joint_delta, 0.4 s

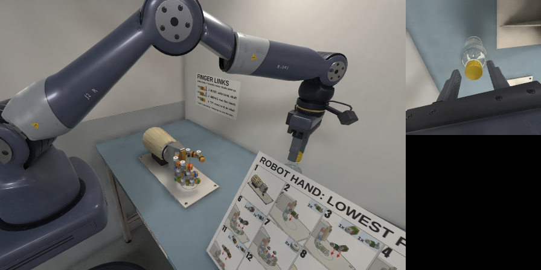R joints 31 63 35 0 82 55, 613 -325 228, 0 0 -100, -100 -7 0, 50. Torso joints 577. Base. Camera 121 -472 500, 60 66 -46, 75 -66 3

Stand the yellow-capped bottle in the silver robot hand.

R499502509496487502460 B500500500
